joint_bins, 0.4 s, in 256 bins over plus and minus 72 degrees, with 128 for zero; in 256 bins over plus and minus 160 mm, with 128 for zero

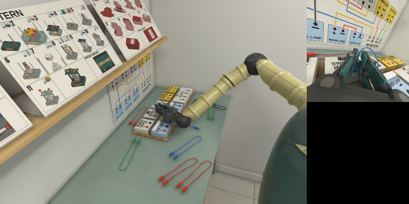R joints 100 30 49 101 -5 71 127, 942 -128 904, 99 -5 -9, -5 -100 0, 11. Torso joints 606. Base. Camera 14 616 1647, 69 -52 -51, -63 -77 -6

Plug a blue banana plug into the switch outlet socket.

129 128 128 129 128 129 128 0 128 128 128 128
